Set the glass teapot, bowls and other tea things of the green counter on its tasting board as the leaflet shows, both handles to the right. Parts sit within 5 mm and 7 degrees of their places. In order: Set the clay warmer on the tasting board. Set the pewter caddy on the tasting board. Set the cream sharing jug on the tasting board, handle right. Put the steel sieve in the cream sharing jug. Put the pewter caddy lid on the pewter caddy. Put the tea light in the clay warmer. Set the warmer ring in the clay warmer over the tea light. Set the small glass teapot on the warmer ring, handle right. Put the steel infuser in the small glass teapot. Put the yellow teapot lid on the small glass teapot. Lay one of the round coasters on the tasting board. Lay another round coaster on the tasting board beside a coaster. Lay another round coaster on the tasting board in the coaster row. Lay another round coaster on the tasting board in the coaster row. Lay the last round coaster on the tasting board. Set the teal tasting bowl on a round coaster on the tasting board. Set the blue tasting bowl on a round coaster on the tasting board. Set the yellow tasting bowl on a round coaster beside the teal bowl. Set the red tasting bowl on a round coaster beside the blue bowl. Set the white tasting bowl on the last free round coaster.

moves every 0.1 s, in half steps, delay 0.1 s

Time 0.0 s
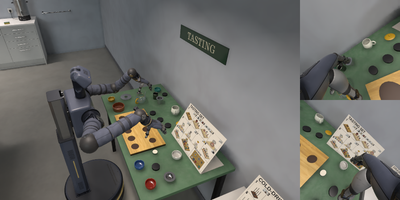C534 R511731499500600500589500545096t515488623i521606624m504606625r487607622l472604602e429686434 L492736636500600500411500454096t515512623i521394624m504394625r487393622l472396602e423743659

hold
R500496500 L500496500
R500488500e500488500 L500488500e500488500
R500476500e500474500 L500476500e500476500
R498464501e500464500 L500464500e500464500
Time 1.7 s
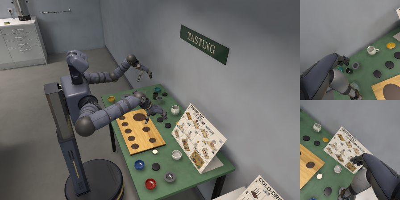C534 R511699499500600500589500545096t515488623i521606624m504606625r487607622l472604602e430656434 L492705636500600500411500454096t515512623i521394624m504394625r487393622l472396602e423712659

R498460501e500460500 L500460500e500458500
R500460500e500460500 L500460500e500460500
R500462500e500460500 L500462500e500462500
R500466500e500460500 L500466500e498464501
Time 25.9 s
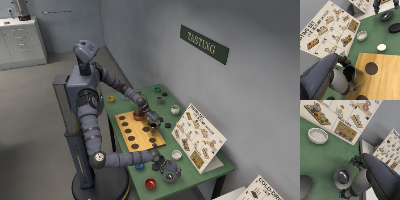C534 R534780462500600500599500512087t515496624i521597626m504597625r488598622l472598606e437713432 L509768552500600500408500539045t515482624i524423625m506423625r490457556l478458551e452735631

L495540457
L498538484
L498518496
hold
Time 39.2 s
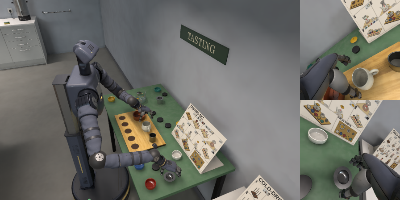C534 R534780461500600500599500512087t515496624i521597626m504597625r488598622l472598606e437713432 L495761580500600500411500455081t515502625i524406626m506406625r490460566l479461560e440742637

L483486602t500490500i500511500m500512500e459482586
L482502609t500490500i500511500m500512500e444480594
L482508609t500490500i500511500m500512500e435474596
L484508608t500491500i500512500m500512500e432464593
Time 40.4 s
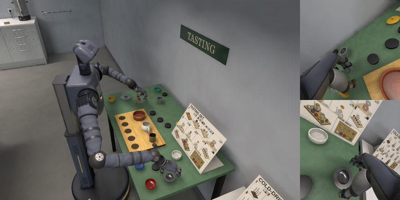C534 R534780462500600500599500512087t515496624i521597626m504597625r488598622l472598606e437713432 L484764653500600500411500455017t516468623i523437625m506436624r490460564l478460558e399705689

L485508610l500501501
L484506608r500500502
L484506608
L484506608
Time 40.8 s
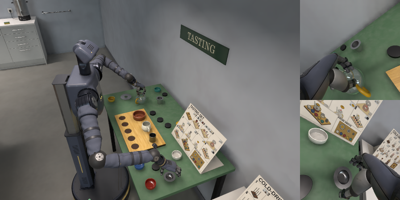C534 R534780462500600500599500512087t515496624i521597626m504597625r488598622l472598606e437713432 L481765677500600500411500455026t515474625i524433625m506433625r490460566l478461560e393682694

L484508608
L482510609
L484516608
L485524606
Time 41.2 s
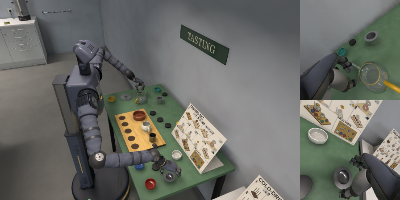C534 R534780462500600500599500512087t515496624i521597626m504597625r488598622l472598606e437713432 L478768697500600500411500455026t515474625i524433625m506433625r490460566l478461560e393670695

L483532602
L484536593
L490542565
L495544536
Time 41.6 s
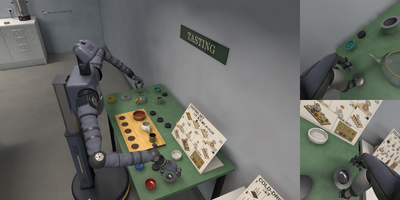C534 R534780462500600500599500512087t515496624i521597626m504597625r488598622l472598606e437713432 L474777717500600499411500455026t515474625i524433625m506433625r490460566l478461560e393675695

L499530513
hold
hold
hold
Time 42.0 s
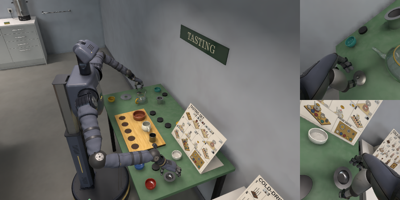C534 R534780462500600500599500512087t515496624i521597626m504597625r488598622l472598606e437713432 L474779718500600500411500455026t515474625i524433625m506433625r490460566l478461560e392680695

L500500500
Rt500499500i500501500r500498500
Rt500497500i501504500m501503500r500482498l501492503
Rt500494499i502507499m501506500r501453482l504465502
Rt500493499i503506499m502508500r502447457l507444482
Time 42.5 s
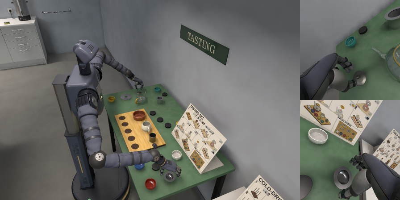C534 R534780462500600500599500512096t515492624i522603625m505602625r488562612l475573610e437713432 L474779718500600500411500455026t515474625i524433625m506433625r490460566l478461560e392680695

Ri502504499r502465452l506453456
Rr501489466l502479455
hold
Rr500500495l500500494
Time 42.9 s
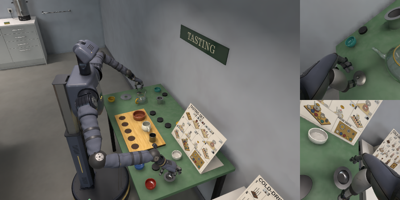C534 R534780462500600500599500512096t515488623i524606624m506606625r490540569l478539563e437713432 L474779718500600500411500455026t515474625i524433625m506433625r490460566l478461560e392680695

R500502500t500504501i500496501m500496500r500501497l501500497
R500518500i500495501m500495500
R500534500t500504501i500493501m500495500
R500540500t500505500i500495500m500495500
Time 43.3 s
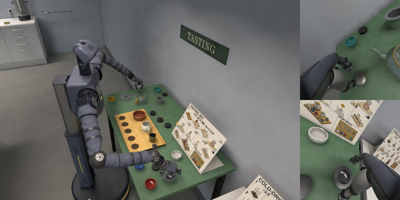C534 R534785462500600500599500512093t515492624i524599626m506601625r490541566l479539560e437715433 L474779718500600500411500455026t515474625i524433625m506433625r490460566l478461560e392680695

R500534500t500505501i500499500m500499500
R500520500t500508501i500498500m500497500r500500497l500500497
Rt500502500m500499500r501500500l500500499
Rt500505500i500496500m500496500r500500499l500500499
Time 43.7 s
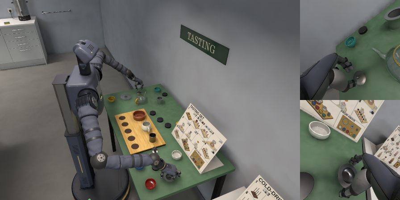C534 R534789462500600500599500512083t515499625i524596626m506598625r490540565l479539558e437717434 L474779718500600500411500455026t515474625i524433625m506433625r490460566l478461560e392680695

Rt500499500i500499500m500498500r500500502l500500501
Rt500505500i500497500m500496500r500500499l500500499
Rt500500499i500499500m501500500r500500501l500500501
Rt500503500i500498500m500498500l501500500
Rt500500499i500498500m500497500l501500501
Rt500503500m500497500
Ri500497500m500497500l500500501
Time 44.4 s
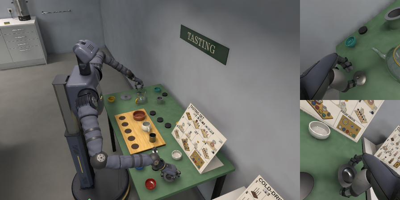C534 R534789462500600500599500512075t515503624i524592625m506593625r490540566l479539559e437717434 L474779718500600500411500455026t515474625i524433625m506433625r490460566l478461560e392680695

Rt500503500i500499500
Rt500507500i500497500m500496500r500500498l500500498
Rt500502500i500499500m500499500r500500501l501500500
Rt500505500i500497500m500497500r500500499l500500499
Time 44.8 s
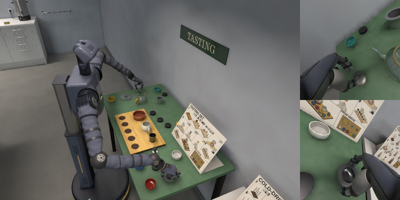C534 R534789462500600500599500512070t515506624i524590625m506590625r490540565l479539559e437717434 L474779718500600500411500455026t515474625i524433625m506433625r490460566l478461560e392680695

Rr500500497l500500498
Rt500506500i500496500m500496500r500500497
Rt500507500m500496500r500500497l501500497
R500498500i499496500r500500497
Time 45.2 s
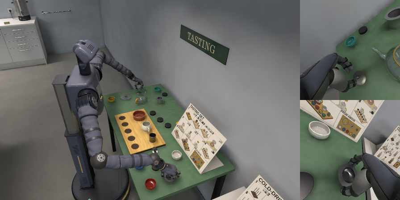C534 R534789462500600500599500512068t515506624i524589625m506590625r490540562l479539556e437717434 L474779718500600500411500455026t515474625i524433625m506433625r490460566l478461560e392680695

R500486500l501501498
R500470500r500501498l500501498
R500460500
R500458500
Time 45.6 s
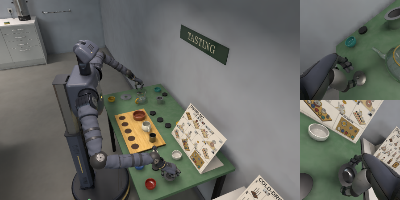C534 R534783462500600500599500512068t515506624i523589625m506589625r490541560l479540554e437714433 L474779718500600500411500455026t515474625i524433625m506433625r490460566l478461560e392680695

R500472500r499501499l500501499
R500490500
hold
hold
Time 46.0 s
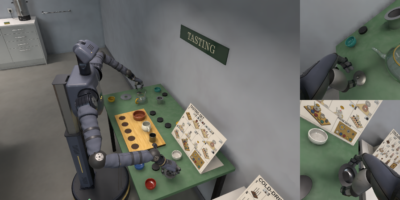C534 R534780462500600500599500512068t515506624i523589625m506589625r490542559l478541553e437713432 L474779718500600500411500455026t515474625i524433625m506433625r490460566l478461560e392680695

R499484503
R496466510
R490454528500496500500
R482454551500492500500
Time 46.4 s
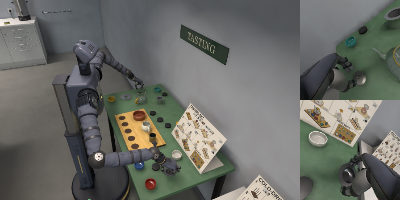C534 R533774464500600500599500513068t515506624i523589625m506589625r490542559l478541553e437710430 L474779718500600500411500455026t515474625i524433625m506433625r490460566l478461560e392680695

R474466573500490500500
R467480589501488502500
R465486599501488502500
R466486602500486500500
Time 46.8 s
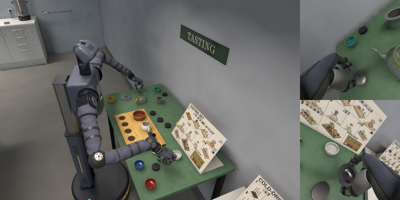C534 R527768483500600500598500521068t515506624i523589625m506589625r490542559l478541553e437712432 L474779718500600500411500455026t515474625i524433625m506433625r490460566l478461560e392680695

R464486603500486500500
R464486601500486500500
R464486601500486500500
R462486602501486502500e529532538
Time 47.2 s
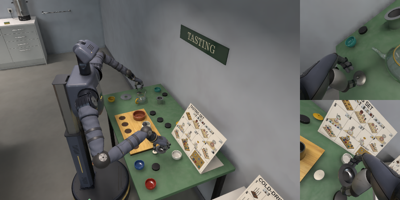C534 R519765505500600500595500532068t515506624i523589625m506589625r490542559l478541553e441720438 L474779718500600500411500455026t515474625i524433625m506433625r490460566l478461560e392680695

R464486601501486502500e533532543
R466486601500486500500e533536549
R464486603500486500500
R463486604500486500500
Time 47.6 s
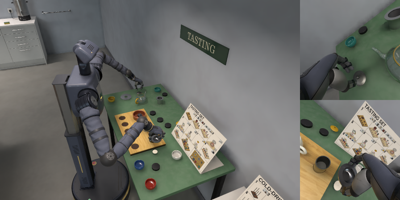C534 R512762527500600500591500541068t515506624i523589625m506589625r490542559l478541553e448728449 L474779718500600500411500455026t515474625i524433625m506433625r490460566l478461560e392680695

R464486601502486499500
R464486601502486499500
R464486601501486502500
R464486601500486500500
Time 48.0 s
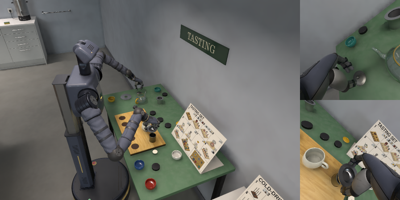C534 R504759549500600500586500550068t515506624i523589625m506589625r490542559l478541553e455735464 L474779718500600500411500455026t515474625i524433625m506433625r490460566l478461560e392680695

R465488599500488500500
R467490593500488500500e527512577
R472506579500490500500e517508562
R477524559500492500500
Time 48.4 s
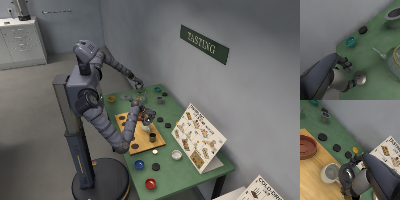C534 R497758569500600500582500558068t515506624i523589625m506589625r490542559l478541553e461738481 L474779718500600500411500455026t515474625i524433625m506433625r490460566l478461560e392680695

R485534537
R493536516502496499500
R497524503
R500508500
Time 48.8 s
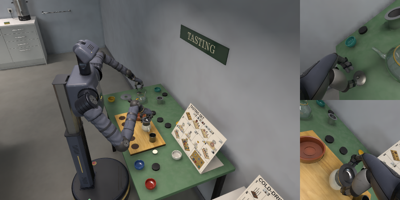C534 R495765574500600500580500560068t515506624i523589625m506589625r490542559l478541553e459740484 L474779718500600500411500455026t515474625i524433625m506433625r490460566l478461560e392681695

hold
R500500500
R500502500
R499510498
R499518498
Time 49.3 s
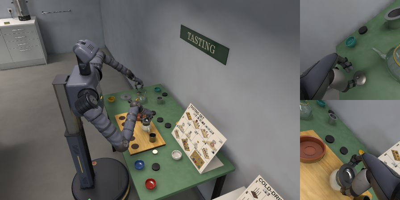C534 R495766574500600500580500560068t515506624i523589625m506589625r490542559l478541553e458740484 L474779718500600500411500455026t515474625i524433625m506433625r490460566l478461560e392680695

R499518498
R499516498
R500518500
R500522500
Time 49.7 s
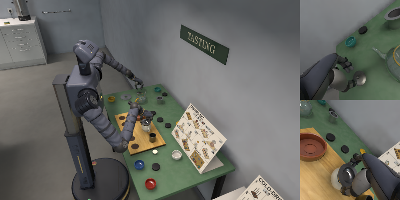C534 R495771574500600500580500560068t515506624i523589625m506589625r490542559l478541553e457741483 L474779718500600500411500455026t515474625i524433625m506433625r490460566l478461560e392680695

R500522500
R500516500
R500508500t501507500
hold
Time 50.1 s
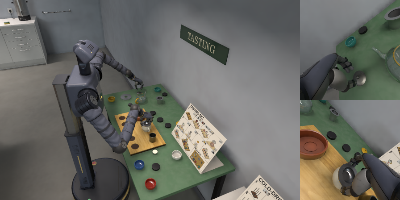C534 R495773574500600500580500560068t515506624i523589625m506589625r490542559l478541553e456742483 L474779718500600500411500455026t515474625i524433625m506433625r490460566l478461560e392680695

hold
hold
R499498498t500504500i500498500m500498500
R499496498t499500500i500499500m500499500
R500496500t500498500i500502500m500502500
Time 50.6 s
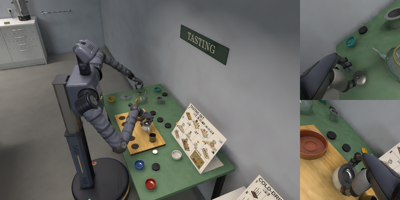C534 R495773574500600500580500560069t515506624i524589625m506589626r490542559l478541553e456742482 L474779718500600500411500455026t515474625i524433625m506433625r490460566l478461560e392680695

R500490500t500497500i500503500m500503500
R500470500t500497500i500504500m500505500
R501448493t500505500i500495500m500496500r500499507l501498507
R503436471m500489500
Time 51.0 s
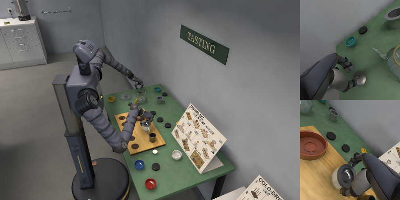C534 R495767574500600501580499560074t515504624i524591625m506592626r490541560l479540554e457741483 L474779718500600500411500455026t515474625i524433625m506433625r490460566l478461560e392680695

R503438445
R505460416t500505500i500495500m500495500
R507486396t500503500i500498500e482470404
R507500389t500507500i500496500m500498499r500500498l500500498e471464391
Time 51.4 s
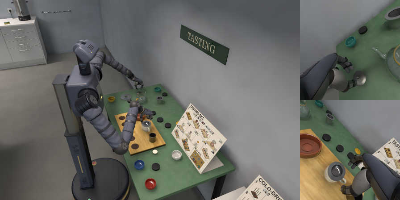C534 R496758560501600500580499560058t515510624i524584625m506582626r490541566l479539560e457736468 L474779718500600500411500455026t515474625i524433625m506433625r490460566l478461560e392681695

R508504389t500501500i500499500r500499500l500500499
R508504389t500505500i500496500m500496499r500500499l500500499
R507504391t500498500i500499500m500500501r500500501l500500501
R507504391m500501501
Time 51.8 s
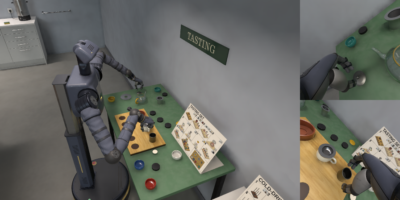C534 R498759536501600501580499560051t515515624i524581625m506579625r490540565l478539559e446725445 L474779718500600500411500455026t515474625i524433625m506433625r490460566l478461560e392680695

R507504389
R507504389
R508504389
R508504389
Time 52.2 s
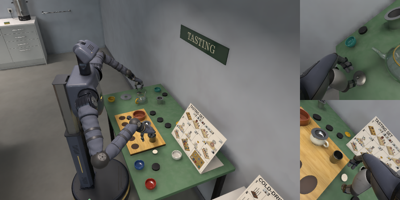C534 R499760512500600500580499560054t515512624i524581625m506581626r490540566l478539559e434707428 L474779718500600500411500455026t515474625i524433625m506433625r490460566l478461560e392680695

R509504390
R507506391
R508506397
R505516422
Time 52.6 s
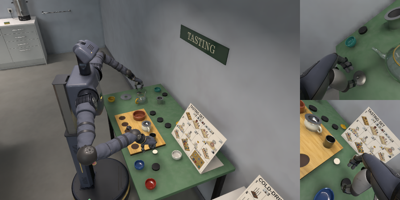C534 R501761486500600500580499560054t515512624i524581625m506581626r490540566l478539559e426685420 L474779718500600500411500455026t515474625i524433625m506433625r490460566l478461560e392680695

R504524451
R501520476
R501506493498502501500
hold
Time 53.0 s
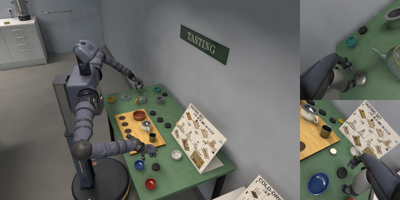C534 R501764479500600500580499560054t515512624i524581625m506581626r490540566l478539559e426682419 L474779718500600500411500455026t515474625i524433625m506433625r490460566l478461560e392680695

hold
hold
hold
Lt500501500i500498501
Lt500509501i499488502m500507496
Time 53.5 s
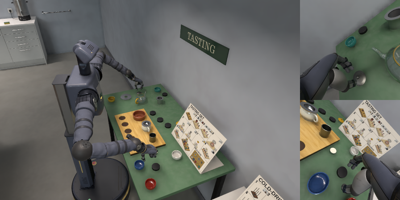C534 R501764479500600500580500560054t515512624i524581625m506581626r490540566l478539559e426682420 L474779718500600500411500455026t515474625i524432625m506433625r490460566l478461560e392680695

Lt499522502i497475502m499519478
Lt500530500i496469499m499521463
Lt500528497i493475496m500512460
Lt500518496m501504473
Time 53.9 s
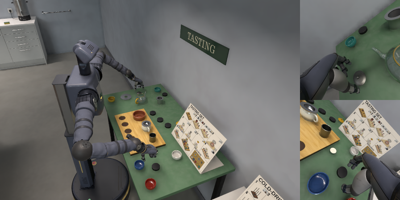C534 R501764479500600500580500560054t515512624i524581625m506581626r490540566l478539559e426682420 L474779718500600500411500455061t515503625i519399626m505455588r490460566l478461560e392680695

Li496495498m501501488
Lm501501495
hold
hold
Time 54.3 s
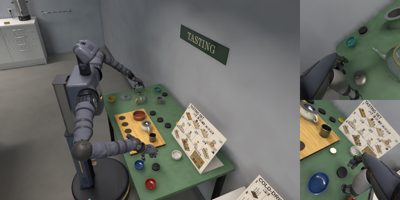C534 R501764479500600500580500560054t515512624i524581625m506581626r490540566l478539559e426682420 L474779718500600500411500455072t515512623i515394624m506456574r490460566l478461560e392680695

Lt501500500
Lt501487502i500508502
L500504500t500483502i500511502
L500506500t500485501i500512501
L500506500t500490500i500511500
L500504500t500490500i500510500
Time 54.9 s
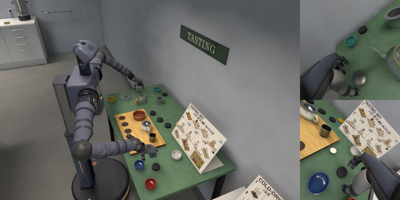C534 R501764479500600500580500560054t515512624i524581625m506581626r490540566l478539559e426682420 L474780718500600500411500455049t515495625i515408626m506456574r490460566l478461560e392682694

L500504500t500487500i500511500
L501512502t500489500i500511500
L501524502t500491500i500511500
L500532500t500492500i500512500
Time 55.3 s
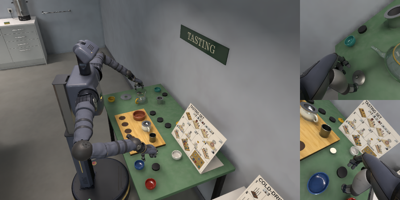C534 R501764479500600500580500560054t515512624i524581625m506581626r490540566l478539559e426682420 L474782718500600500411500455029t515482625i515421626m506456574r490460566l478461560e391685694

L500532500t500500499i500503499
L500524500t500494498i500508498m500500499r500500498l501499499
L500512500t500499500i500501500m499500500r500499500l501500500
Lt500495500i500505500r500500499l500500499
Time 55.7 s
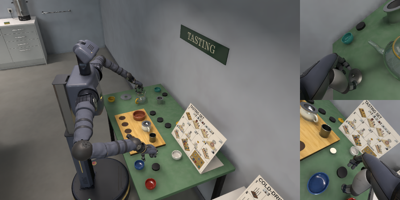C534 R501764479500600500580500560054t515512624i524581625m506581626r490540566l478539559e426682420 L475788718500600500411500455018t515476624i515431624m506456574r490460565l479461559e391691693

Lt501493499i501508499m500500497r500499498l500500498
Lt500496500i500504500m500500501r500500501l500500501
Lt500497501i500502501l500500501
Lt499499501i499501501m500500502
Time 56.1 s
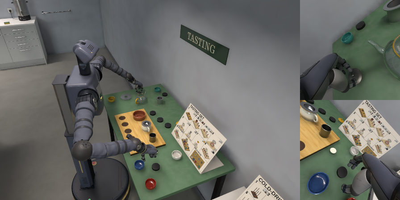C534 R501764479500600500580500560054t515512624i524581625m506581626r490540566l478539559e426682420 L474788718500600500411500455010t516471624i516436625m506457573r490460565l479461559e391691693

Lt500497500i500504500
Lt500495500i500506500
Lt500495500i501505500
Lt500495500i501505500
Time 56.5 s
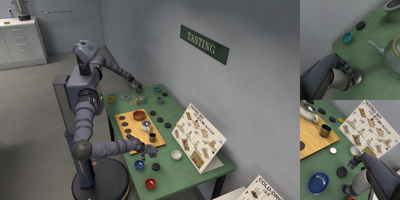C534 R501764479500600500580500560054t515512624i524581625m506581626r490540566l478539559e426682420 L474788718500600500411500455004t515467625i516440626m506457574r490460566l478461560e391691693

Lt500499500i501504500
Lt500495498i500506498r500500499
L499500498t500490496i501510496m500500497r500500497l501500498
Lt501486495i502513495
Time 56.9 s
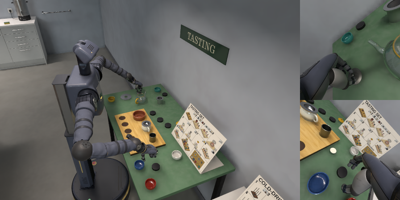C534 R501764479500600500580500560054t515512624i524581625m506581626r490540566l478539559e426682420 L474788718500600500411500455002t515467625i516442626m506457574r490460566l478461560e391691693

Li502512496m500500497r500500497l501500497
Lm500500497r500500497
Lm500500497l501500497
L500492500m500500497r500500497
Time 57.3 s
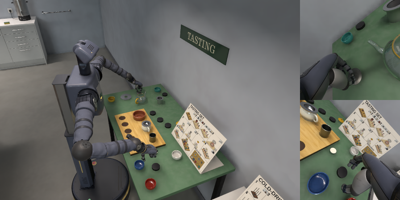C534 R501764479500600500580500560054t515512624i524581625m506581626r490540566l478539559e426682420 L474788718500600500411500455001t515465624i516443626m506456569r491460562l479461556e391691693

L500478500
L501464502i502512495m500500497r500500497l500500498
L500456500
L499464498
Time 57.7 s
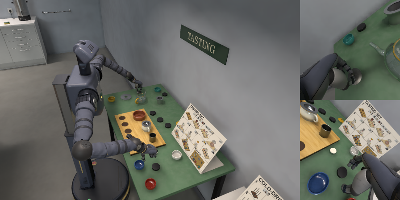C534 R501764479500600500580500560054t515512624i524581625m506581626r490540566l478539559e426682420 L474783718500600500411500455001t515465624i516443625m506456567r491460559l479461554e392683694

L499482498i502512496m500500497r499499498l500499499
hold
hold
Lt502488496m500499499r500499499l500499499
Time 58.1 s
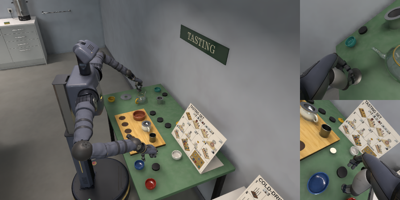C534 R501764479500600500580500560054t515512624i524581625m506581626r490540566l478539559e426682420 L474779718500600500411500455001t515465624i516443625m506456564r490459557l479460552e392681695

L499490498
L502474495
L504458479500504500500r500498499l500499499
L508448456500506500500
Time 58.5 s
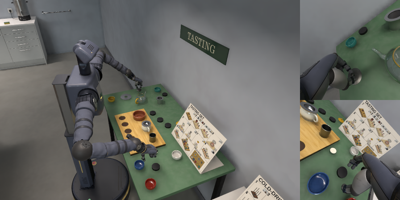C534 R501764479500600500580500560054t515512624i524581625m506581626r490540566l478539559e426682420 L475775716500600500410500456002t515465624i516443625m506455563r490458556l478459551e393675695

L512444435500510500500
L516444418500512500500
L517456404500514500500
L519476397500514500500
